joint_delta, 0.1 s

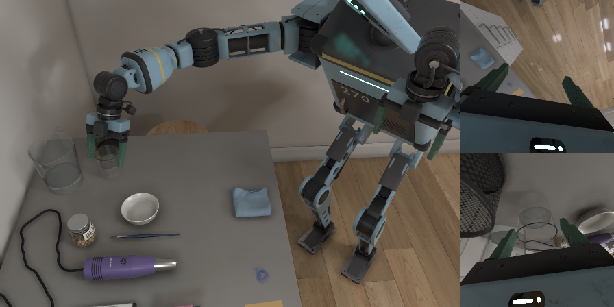R joints 118 45 -81 42 95 -66 -26, 729 -485 72, 42 16 -89, -34 94 0, 88. L joints 153 43 -79 111 122 -109 76, 405 188 319, 0 0 -100, 0 100 0, 110. Torso joints 296. Camera 1143 350 917, -54 -48 -69, -66 75 0

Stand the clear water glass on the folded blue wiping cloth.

R484499504499500513496500
